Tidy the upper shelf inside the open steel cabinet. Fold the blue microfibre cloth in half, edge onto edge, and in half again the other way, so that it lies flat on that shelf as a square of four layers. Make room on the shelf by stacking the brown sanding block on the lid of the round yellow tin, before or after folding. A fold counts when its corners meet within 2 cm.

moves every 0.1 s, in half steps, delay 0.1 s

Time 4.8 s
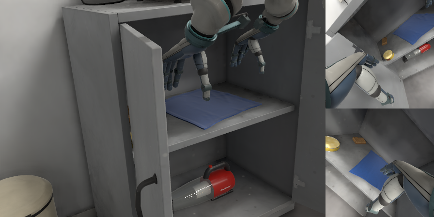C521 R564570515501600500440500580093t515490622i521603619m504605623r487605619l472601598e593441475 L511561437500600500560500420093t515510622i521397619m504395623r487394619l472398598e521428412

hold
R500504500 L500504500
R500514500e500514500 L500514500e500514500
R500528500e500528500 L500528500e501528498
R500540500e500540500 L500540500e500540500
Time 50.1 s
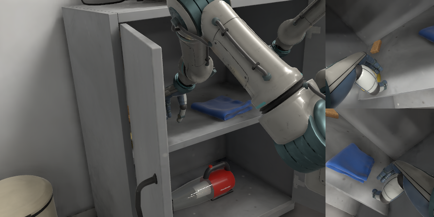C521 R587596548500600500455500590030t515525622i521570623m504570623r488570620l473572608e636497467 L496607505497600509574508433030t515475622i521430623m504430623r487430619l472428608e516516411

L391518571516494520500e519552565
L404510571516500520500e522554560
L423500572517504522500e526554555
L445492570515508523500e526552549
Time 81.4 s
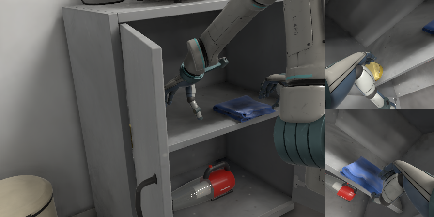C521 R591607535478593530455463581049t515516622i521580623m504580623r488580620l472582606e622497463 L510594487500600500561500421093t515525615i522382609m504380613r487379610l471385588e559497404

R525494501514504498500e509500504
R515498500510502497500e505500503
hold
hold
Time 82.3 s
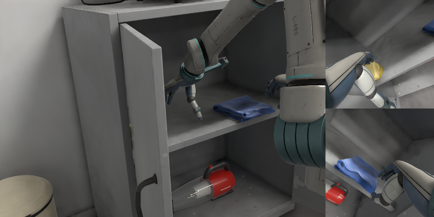C521 R595609535476588542457452576049t515516622i521580623m504580623r488580620l472582606e620501470 L510594487500600500561500421093t515525615i522382609m504380613r487379610l471385588e559497404

R505540494523500514500
R505536494520500513500
R505528494515500510500
R503518497510500505500
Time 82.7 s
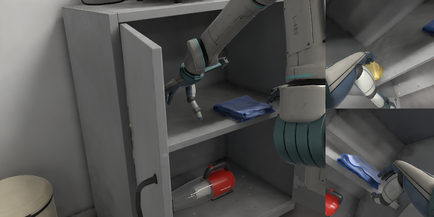C521 R596616535469578554462438568049t515516622i521580623m504580623r488580620l472582606e615511480 L510594487500600500561500421093t515525615i522382609m504380613r487379610l471385588e559497404

R500510500505500503500
R500504500
hold
hold
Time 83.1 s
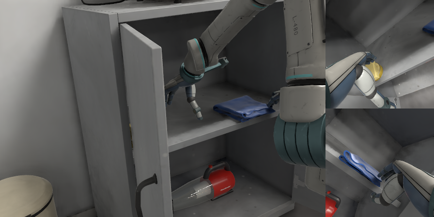C521 R596618534467575558464434565049t515516622i521580623m504580623r488580620l472582606e613516483 L510594487500600500561500421093t515525615i522382609m504380613r487379610l471385588e559497404

R493500510
R485498521
R479498527
R477498529
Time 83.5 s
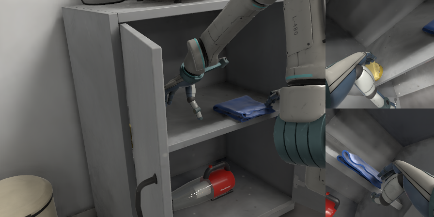C521 R593618538467575558464434565049t515516622i521580623m504580623r488580620l472582606e613516484 L510594487500600500561500421093t515525615i522382609m504380613r487379610l471385588e559497404

R482498526
R488498518
R493498512
R496496507
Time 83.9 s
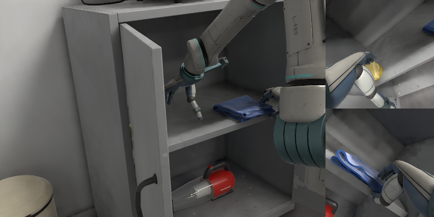C521 R590618542467575558464434566049t515516622i521580623m504580623r488580620l472582606e614516484 L510594487500600500561500421093t515525615i522382609m504380613r487379610l471385588e559497404

R497492503
R498488501
R500484500
R500484500
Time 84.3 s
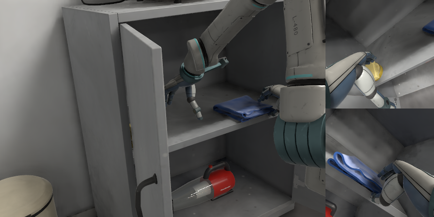C521 R590616543467575558464434565049t515516622i521580623m504580623r488580620l472582606e614515483 L510594487500600500561500421093t515525615i522382609m504380613r487379610l471385588e559497404

R499484502
R499486502
hold
hold
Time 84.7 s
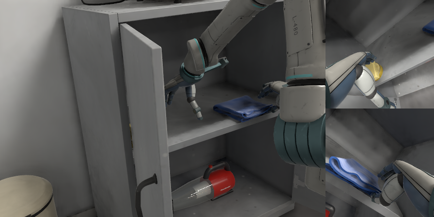C521 R590613543467575558464434565049t515516622i521580623m504580623r488580620l472582606e615512481 L510594487500600500561500421093t515525615i522382609m504380613r487379610l471385588e559497404

hold
Rt500506500i500496500m500495500r500495500l500495501
R502502499
R501502498i500496500m500494500r500495500l500495501
R501502498t500504500i500494500m500494500r500495500l500495501
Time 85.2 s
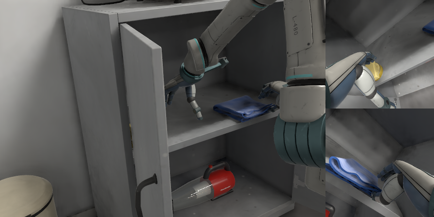C521 R590613543467575558464434565039t515521622i521576623m504575623r488575620l472577607e615512481 L510594487500600500561500421093t515525615i522382609m504380613r487379610l471385588e559497404

R501502498i500494500m500494500r500495500l500494500
R501502498t500504500i500494500m500494500r500495500
R501502498t500504500i500494500m500494500r500495500l500495500
R501502498t500504500i500494500m500494500r500495500l500493500
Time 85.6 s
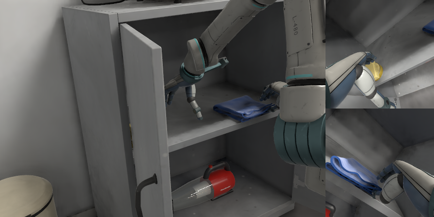C521 R590614542467575558464434565027t515525622i521568623m504567623r488569620l472570608e615512481 L510594487500600500561500421093t515525615i522382609m504380613r487379610l471385588e559497404

R501502498t500505500i500494500m500494500r500495500
R501502498t500505500i500494499m500494500r500495500l501494500
R501504498t500505500i500494499m500494500r500495500l501496500
Rt500505500m500494500r500495500l500496500
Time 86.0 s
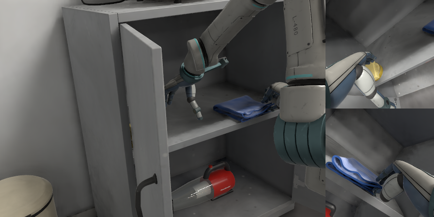C521 R591614542467575558464434565014t515531622i521561622m504559623r488562620l473563608e615513481 L510594487500600500561500421093t515525615i522382609m504380613r487379610l471385588e559497404

Rt500505500m500494500r500495500l500496500
R501502498t500505500i500496499m500494500r500495500l500496500
Rt500505500i500496499m500494500r500495500l500495500
R501504498t500506499i500496499m500494499r500495500l500495499
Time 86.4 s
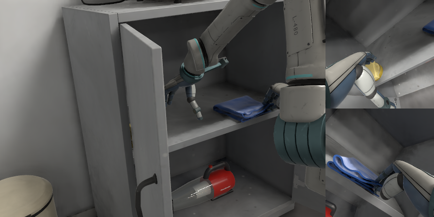C521 R591615542467575558464434565005t515535623i521557622m504554624r488557620l472558608e615513481 L510594487500600500561500421093t515525615i522382609m504380613r487379610l471385588e559497404

Rt500507499m500494499r500494500l500495499
Rt500508499i500497499r500494500l500496499
Rt500503499i500496499m500496499r500495500l500500501
Rl500497499
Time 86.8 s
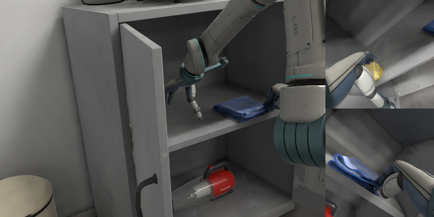C521 R591615541467575558464434565003t514536624i521555621m504552625r488549620l472553607e615513482 L510594487500600500561500421093t515525615i522382609m504380613r487379610l471385588e559497404

hold
Ri500496499
Ri500495498
Rt501508498i500499500m501495498
Rt502514496i499496499m501494497
R499490504t502520493i499493498m501492496
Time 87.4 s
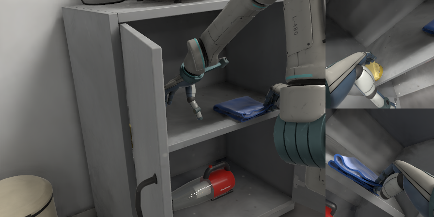C521 R591615541467575558464434565002t514535623i522553620m504551625r488548620l472550606e615513482 L510594487500600500561500421093t515525615i522382609m504380613r487379610l471385588e559497404

R498480509t503521492i499492497
R497476511
R497476511
R495478512
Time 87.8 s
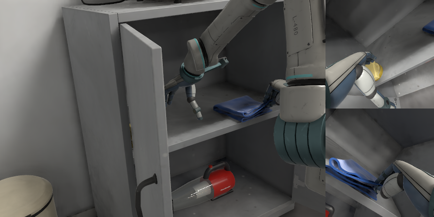C521 R590610544467575558464434565001t514536623i521552620m504551625r488548620l472550606e617510479 L510594487500600500561500421093t515525615i522382609m504380613r487379610l471385588e559497404

R495478512
R494478514
R496478514
R496478514
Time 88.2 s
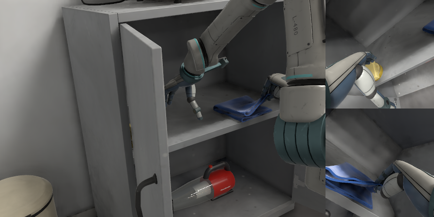C521 R589606546467575558464434566001t514536623i521552620m504551625r488548620l472550606e618508477 L510594487500600500561500421093t515525615i522382609m504380613r487379610l471385588e559497404

R496480514
hold
hold
R500500500
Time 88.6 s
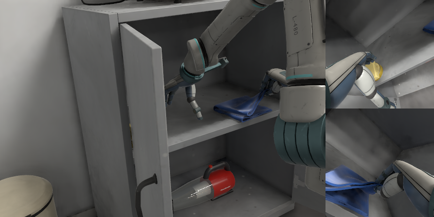C521 R589603548467575558464434566001t514536623i521552620m504551625r488548620l472550606e619505475 L510594487500600500561500421093t515525615i522382609m504380613r487379610l471385588e559497404

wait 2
R495492506
R491484511
R489480512
R489482512
R489480512
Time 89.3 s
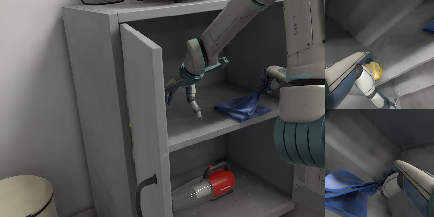C521 R587600550467575558464434565001t514536623i521552620m504551625r488548620l472550606e620504473 L510594487500600500561500421093t515525615i522382609m504380613r487379610l471385588e559497404

R491480513
R491482513
R491484511
hold
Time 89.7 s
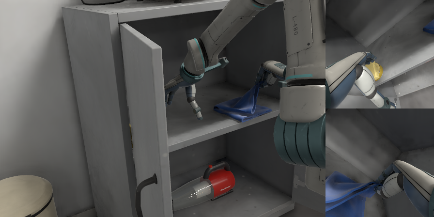C521 R585596553467575558464434566001t514536623i521552620m504551625r488548620l472550606e621502472 L510594487500600500561500421093t515525615i522382609m504380613r487379610l471385588e559497404

hold
hold
hold
R495502491
R489504484
